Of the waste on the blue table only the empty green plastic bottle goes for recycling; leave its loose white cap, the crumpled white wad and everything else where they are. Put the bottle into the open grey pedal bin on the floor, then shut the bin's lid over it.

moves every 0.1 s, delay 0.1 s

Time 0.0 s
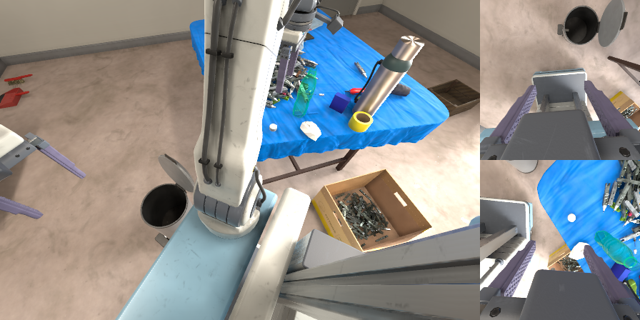C556 R532585373500600500547500588080e504502309 L412585287500600500547500588080e442500223

hold
R505500505
R513500513
R525501525
R536501538
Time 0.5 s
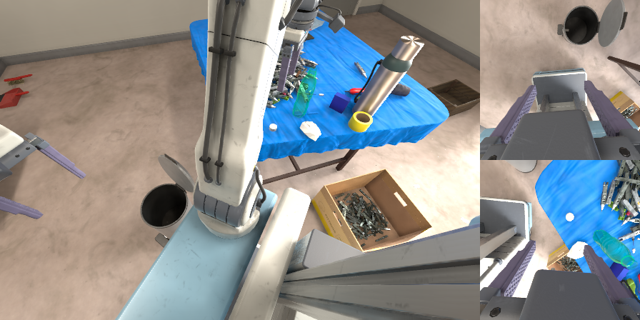C556 R535585377500600500547500588080e506503312 L412585287500600500547500588080e442500223

R544501547
R549501551
R550501552
R550502552
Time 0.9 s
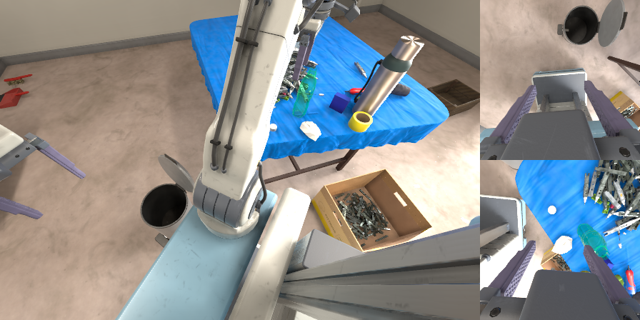C556 R550585392500600499547501588080e516513328 L412585287500600500547500588080e442500223

R545502547
R537502538
R525501525
R514500514
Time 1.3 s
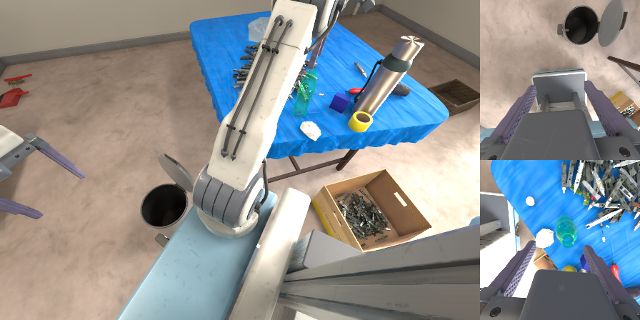C556 R563586405500600499547501588080e526529342 L412585287500600500547500588080e442500223

hold
hold
hold
hold
R500501500
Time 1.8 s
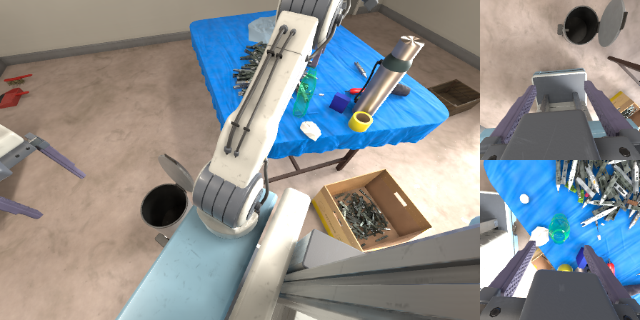C556 R564586406500600500547500588080e527532344 L412585287500600500547500588080e442500223

R499507500
R499514500
R499523499
R499529499
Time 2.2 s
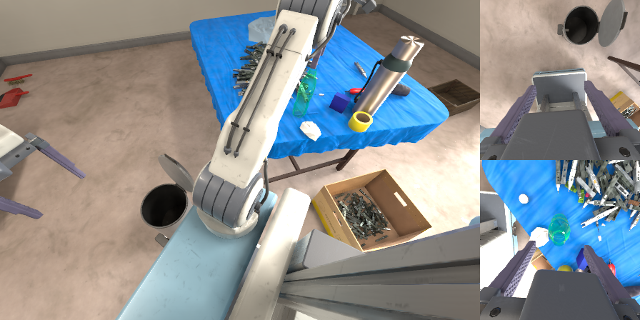C556 R564589407500600500547500588080e527531343 L412585287500600500547500588080e442500223

R500529499
R500524499
R500516500
hold
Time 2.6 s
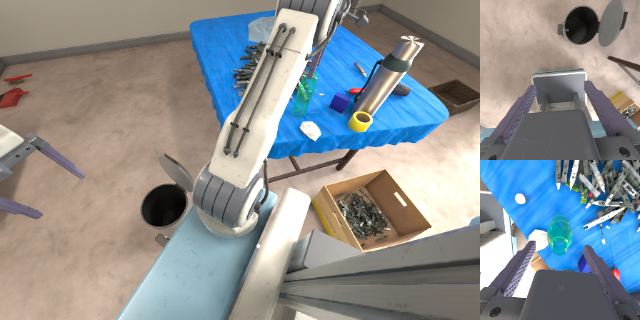C556 R564598406500600500547500588080e527530343 L412585287500600500547500588080e442500223

hold
R500501500500500500460
R500500500500500500460
R500500500500500500460
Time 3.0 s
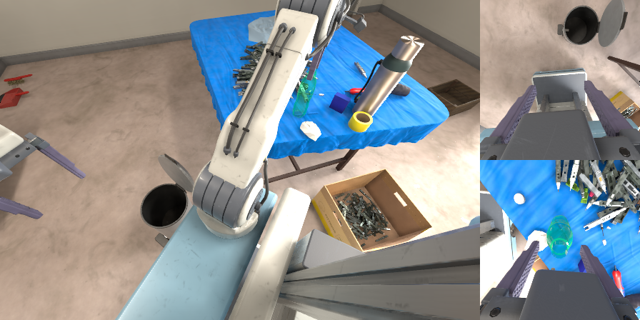C556 R564599406500600500547500588040e527531343 L412585287500600500547500588080e442500223

R500499500500500500460
hold
hold
R500499500
R500494500
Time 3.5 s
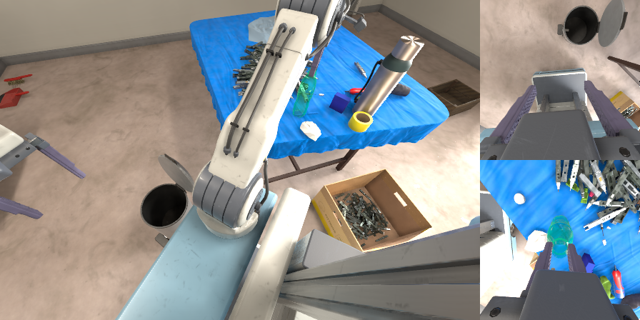C556 R564598406500600500547500588024e527531343 L412585287500600500547500588080e442500223

R500486500
R500476500
R500470499
R500470499
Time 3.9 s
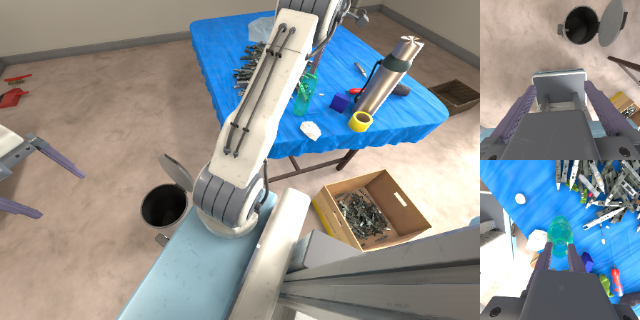C556 R564594406500600500547500588024e527530343 L412585287500600500547500588080e442500223

R500475499
hold
R500492500
hold
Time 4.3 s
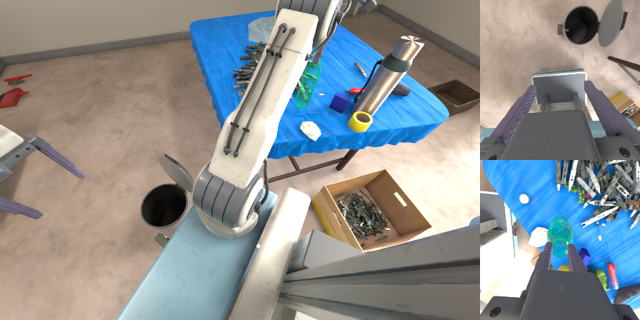C556 R564586406500600500547500588024e527531343 L412585287500600500547500588080e442500223

hold
hold
R500500500
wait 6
R489500496 L495500490
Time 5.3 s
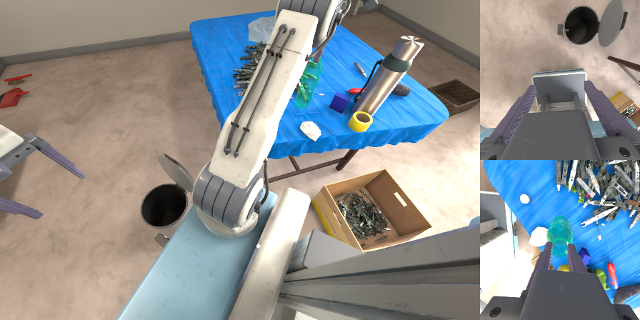C556 R564586406500600500547500588024e527531343 L412585287500600500547500588080e442500223

R476499491 L489500479
R458499484 L482500465
R446499478 L477500456
R437499474 L474500450
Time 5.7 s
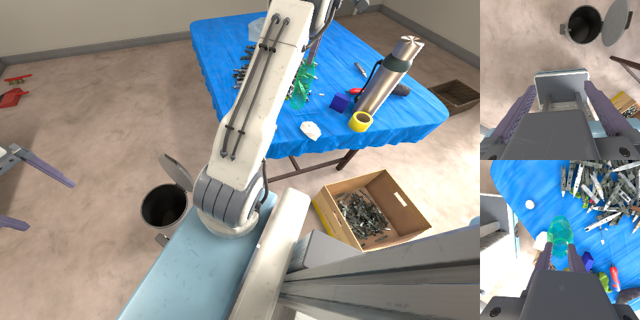C556 R553586403500600500547500588024e520521337 L408585278500600500547500588080e443499217

R432499472 L473499447
R430499472 L472499446
R429499472 L473500447
R429499472 L476500454
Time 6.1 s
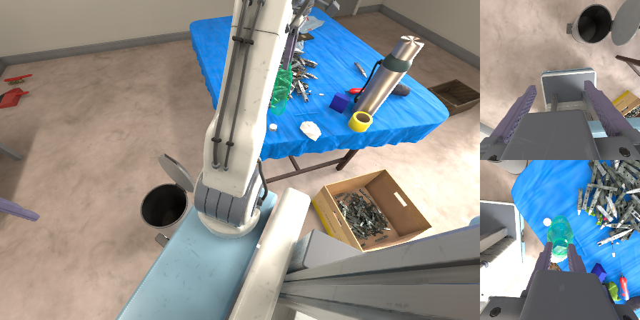C556 R531586394501600500547500588024e507509326 L399585261500600501547499588080e446498210

R429499472 L481500463
R430500472 L488500476
R430500472
R430500472
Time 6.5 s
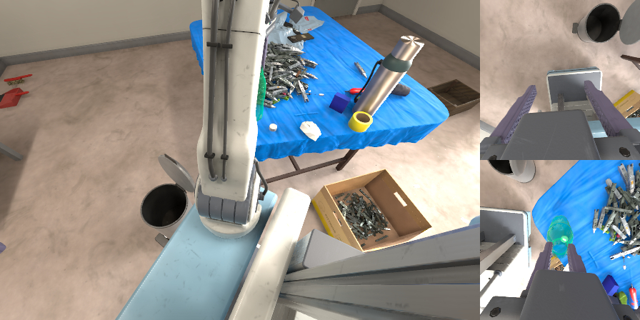C556 R509586386501600500547500588024e498503315 L394585252500600500547500588080e447498207

R430499472
R430499472
R430499472
R430499472
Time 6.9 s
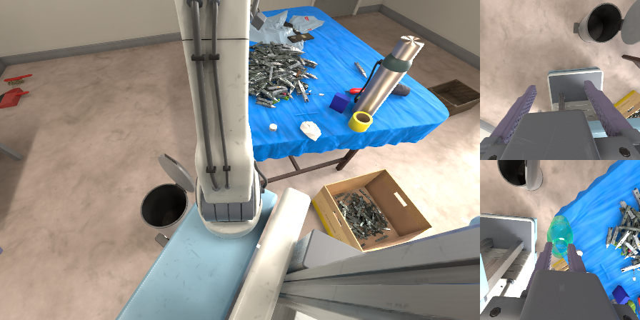C556 R486585377501600500547499588024e492500307 L394585251500600500547500588080e447498207

R429499472
R429499472
R429499472
R430499472
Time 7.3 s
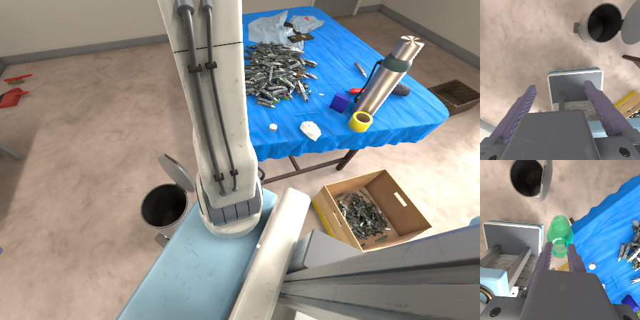C556 R463585368501600500547499588024e488500303 L394585252500600500547500588080e447498207

R430500472
R429500473
R429500473
R429500472
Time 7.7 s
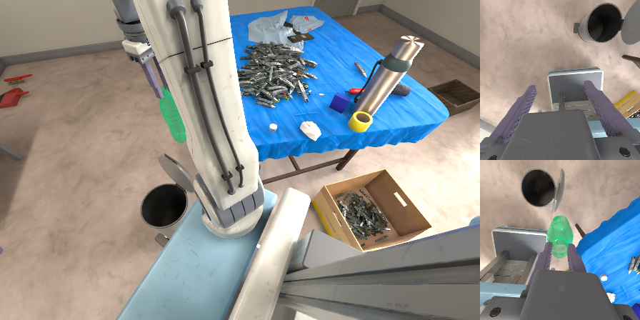C556 R441585360501600500547499588024e482500303 L394585252500600500547500588080e447498207

R429502472
R430508473
R432516474
R436527475
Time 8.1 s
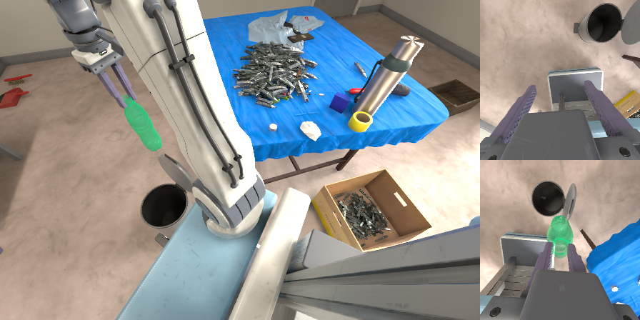C556 R421586352501600500547500588024e475502304 L394585252500600500547500588080e447498207

R441537477
R450549480
R459558484
R471566489
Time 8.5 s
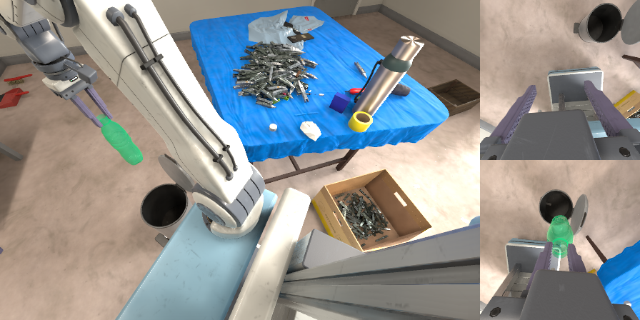C556 R401601345501600500547500588024e458509309 L394585252500600500547500588080e447498207

R481570492
R489573496
R495574498
R498575499
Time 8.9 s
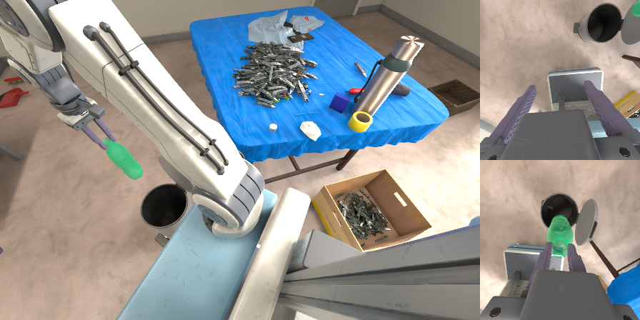C556 R396624343500600500547500588024e448517313 L394585252500600500547500588080e447498207

R500575499
R501575499
R501575500
R501575500
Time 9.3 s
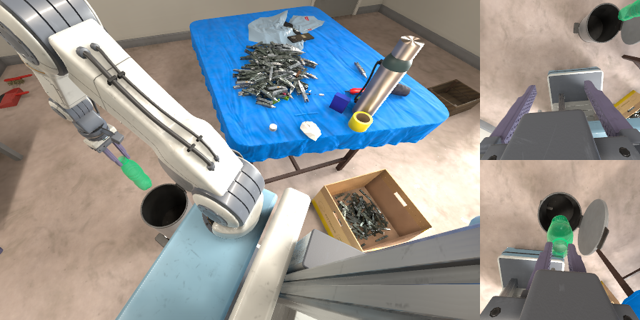C556 R396648343500600500547500588024e438529319 L394585252500600500547500588080e447498207

R500575500
R500575500
R500572500
R500561500
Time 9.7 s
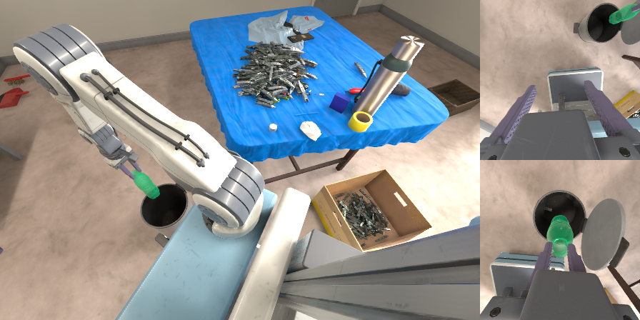C556 R396672343500600500547500588024e429546324 L394585252500600500547500588080e447498207

R501547500
R501528500
R501514500
R500505500
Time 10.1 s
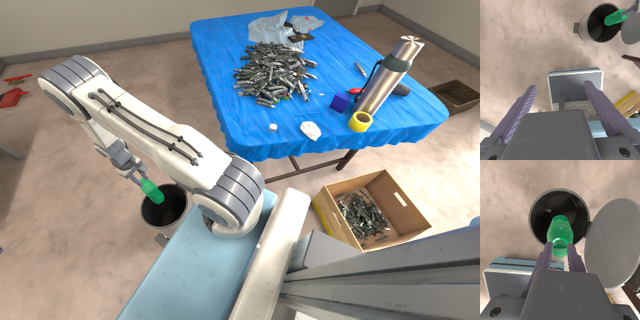C556 R396684343500600500547500588024e426555326 L394585252500600500547500588080e447498207

hold
hold
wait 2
R500502500 L500502500
R500507500e500507500 L500507500e500508500
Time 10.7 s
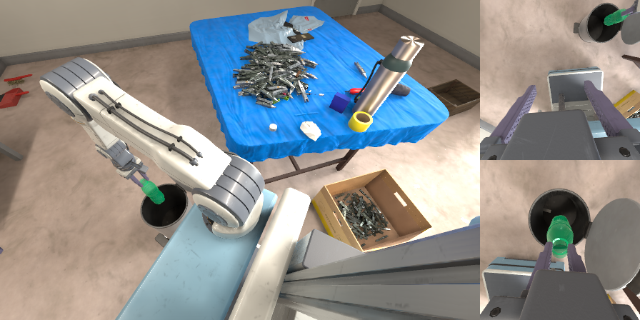C556 R396685343500600500547500588024e426556326 L394585252500600500547500588080e447498207

R500514500e500514500 L500514500e500515500
R500522500e500522500 L500522500e501523500
R500527500e500527500 L500528500e500526500
R500533500e499532500 L500533500e499528501
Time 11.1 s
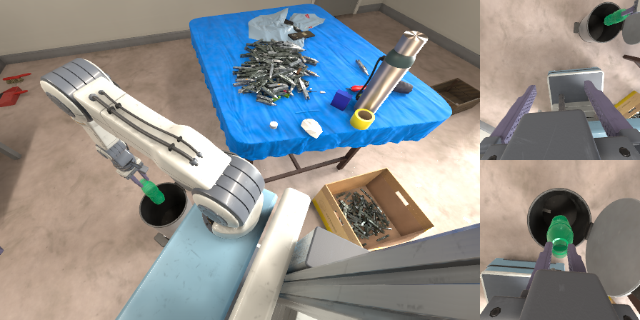C556 R398689344500600500546500589024e427560327 L396589252500600500546500589080e450502209

R500533500e499532500 L500533500e499528501
R500531500e499530500 L500530500e500528500
R500528500e500528500 L500528500e500528500
R500528499e500528500 L500528500e500528500
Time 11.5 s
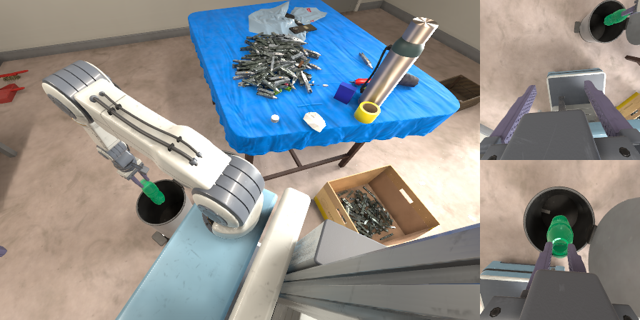C557 R398690344500600500546500589024e427560327 L396590252500600500546500589080e449501209

R500529499e500528500 L500529500e500528500
R501527500e500528500 L500528500e500528500
R501528500e500528500 L500528499e500528500
R500528500e500528500 L500528500e500528500
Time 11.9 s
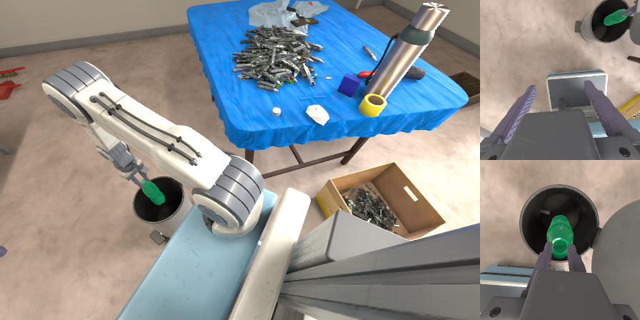C557 R395690344500600500546500589024e424561327 L393591252500600500546500589080e447502209

R500527500e500527500 L500527500e501528499
R500528500e500528500 L500528500e500528500
R500528500e500528500 L500528500e500528500
R500527500e500527500 L500527500e501528500
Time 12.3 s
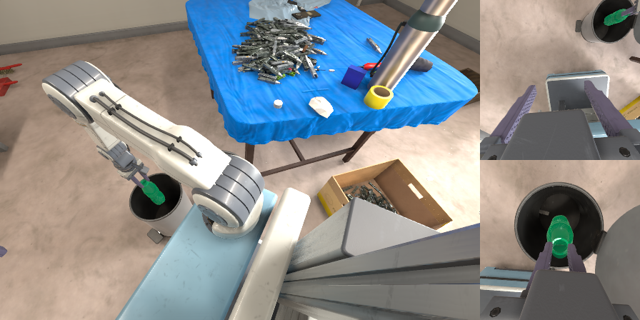C557 R393692345500600500548500588024e422563328 L390593253500600500548500588080e442504209

R500527500e500527500 L500527500e501528500
R500527500e500527500 L500527500e501528500
R500527500e500528500 L500527500e501528500
R500526500e500527500 L500526500e501528499
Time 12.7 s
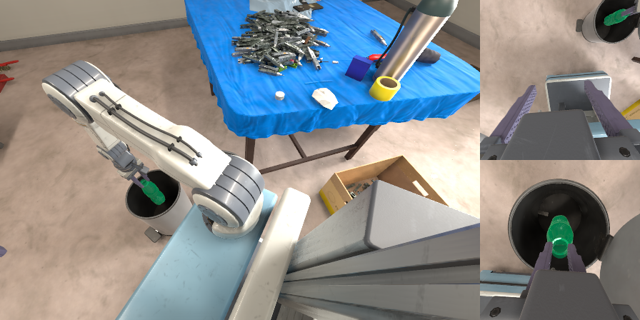C556 R397688343500600500546500589024e426559327 L395589252500600500546500589080e449500208

R500523500e501524499 L500523500e502528499
R500517500e501518499 L500517500e502524498
R500510500 L500511500
hold
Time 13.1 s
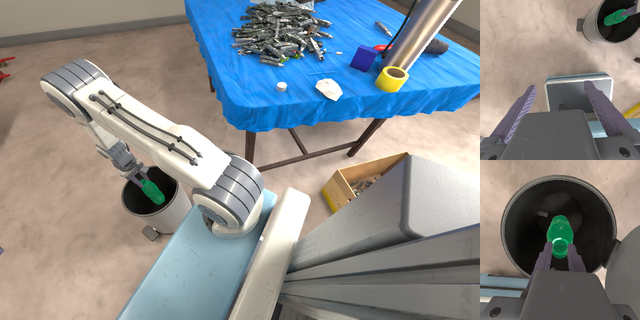C556 R395687343500600500547500588024e424558326 L392588252500600500547500588080e445501207

hold
hold
R500501500
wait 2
R500510500
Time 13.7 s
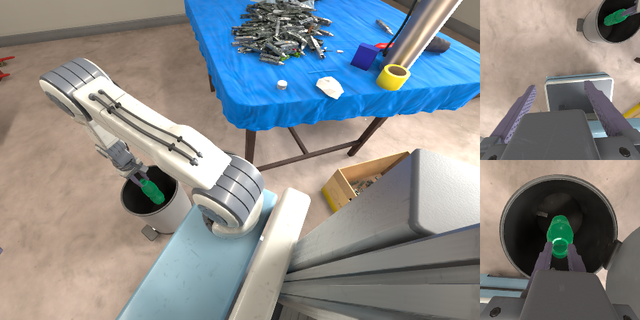C557 R399686342500600500547500588024e429557325 L396587251500600500547500588080e450500206

R500521500
R500538500
R501551500
R501561500
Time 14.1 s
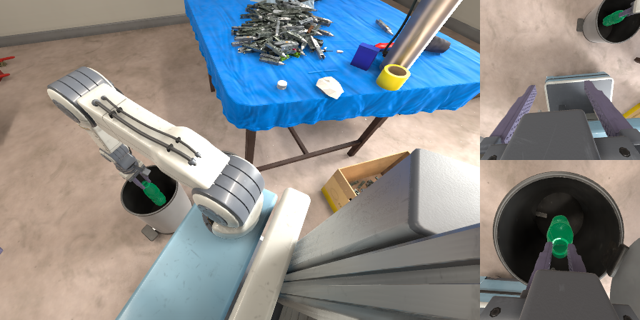C557 R399694342500600500547500588024e427562326 L396587251500600500547500588080e450500206

R501564500
R501564500
R501560499
R501550499
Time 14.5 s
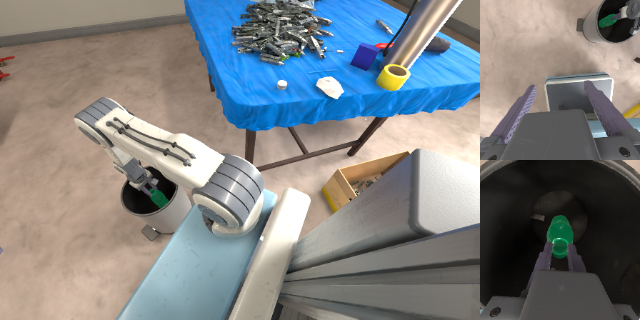C557 R400716342500600500547500588024e425586327 L396587251500600500547500588080e450500206

R500539499
R500529500
R500522500500500500536
R500514500
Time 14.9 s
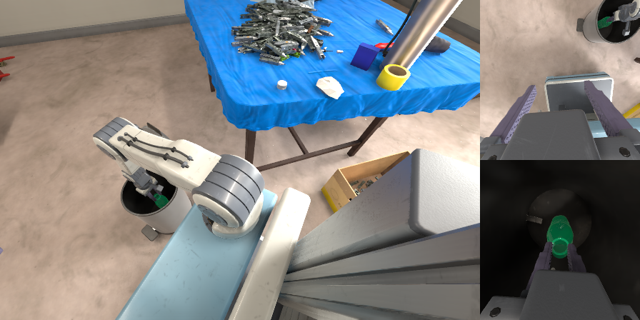C557 R400727342500600500547500588024e426595327 L396587251500600500547500588080e450500206

hold
R500503500
hold
hold
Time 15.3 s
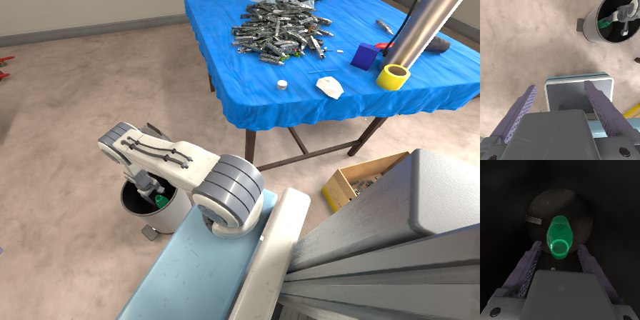C557 R400729342500600500547500588060e427599326 L396587251500600500547500588080e450500206

hold
hold
hold
R500488500
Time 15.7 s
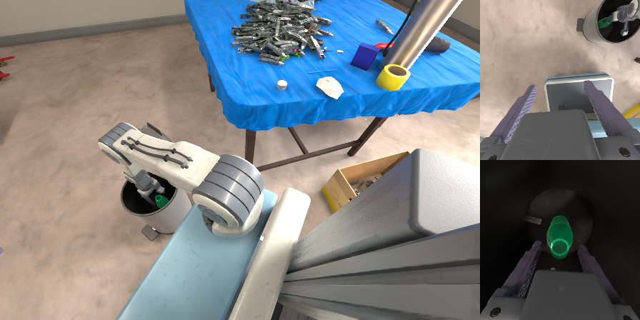C557 R400729342500600500547500588060e427599326 L396587251500600500547500588080e450500206

R500475500
R499456501
R500442500
R500432500
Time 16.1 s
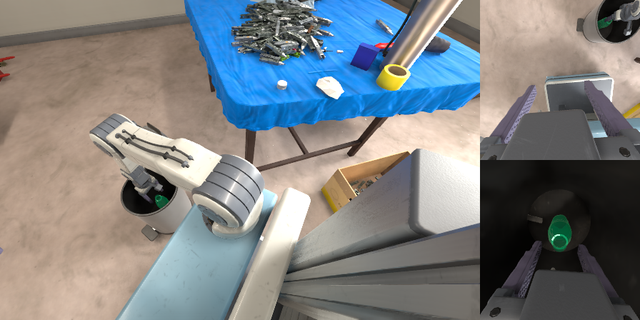C557 R399718342500600500547500588060e426588327 L396587251500600500547500588080e450500206

R501427500
R503426501500501500500
R504425502
R506426504500502500500
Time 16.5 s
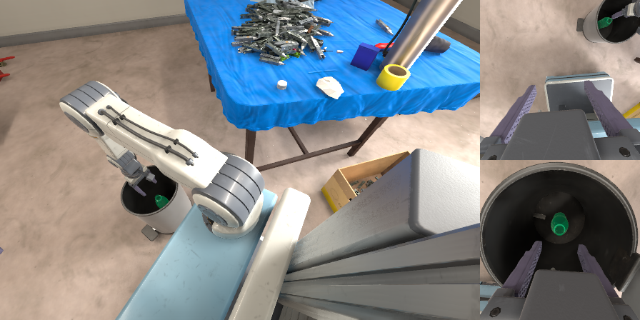C557 R400698343499600500548500588060e426570327 L396587251500600500547500588080e450500206

R508426506500502499500
R509426507500503499500
R509426507500503499500
R509426507499503499500
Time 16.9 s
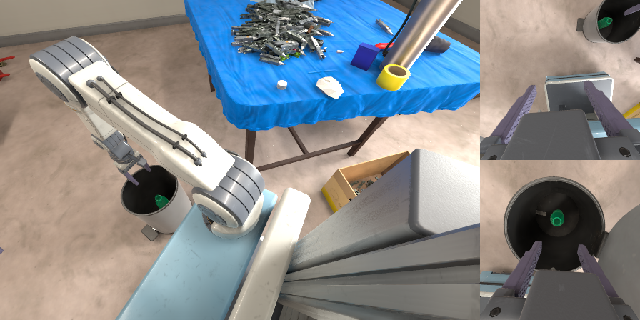C557 R402671345500600501550500586060e435544324 L396587251500600500547500588080e450500206

R510426507499503500500
R510426507500503500500
R510426507500503500503
R511427509500503499500
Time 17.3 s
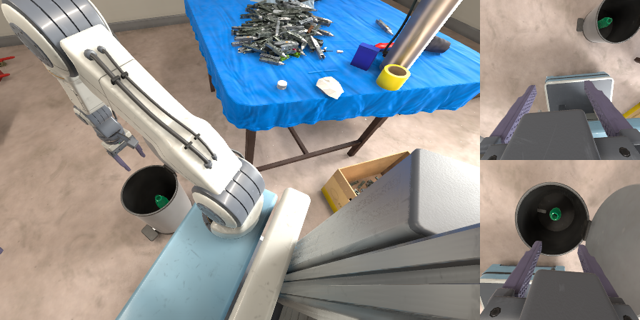C557 R405647347499600500553500585063e445528320 L396587251500600500547500588080e450500206

R513429513500503499481
R520438523500504499500
R528450534500504500476
R535470545500504500500
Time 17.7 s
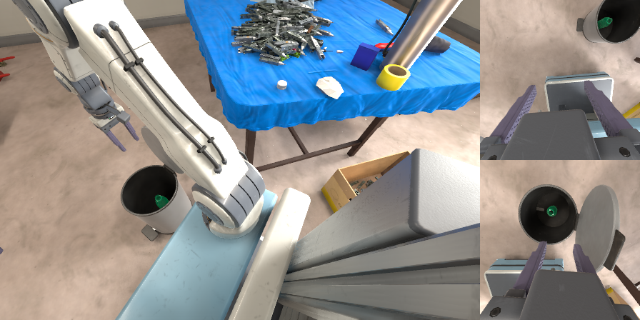C557 R411626353500600500556500583030e456517317 L396587251500600500547500588080e450500206

R538488550500504500500
R534501546
R527505537500502499500
R517505523
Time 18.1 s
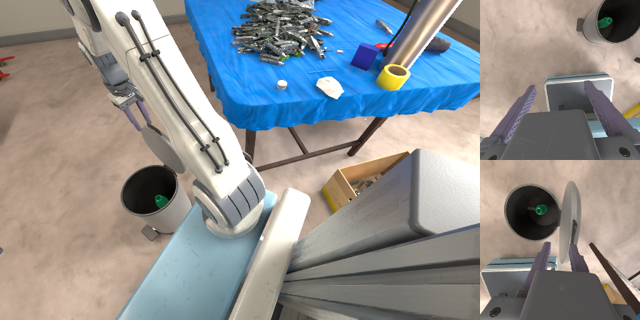C557 R421624366499600500559500581030e462517322 L396587251500600500547500588080e450500206

hold
hold
hold
hold
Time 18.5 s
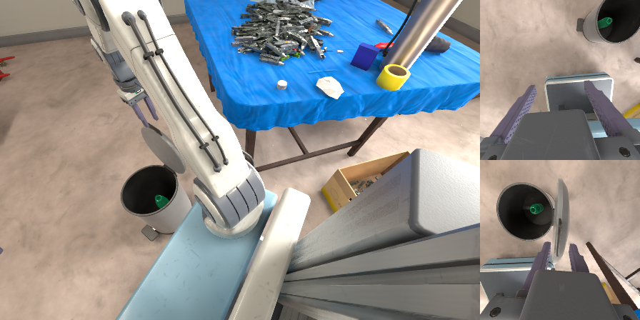C557 R424625371500600500560500580030e463518325 L396587251500600500547500588080e450500206

hold
R500510499
R499521498
R496528493502500498500
R491527486505500496500
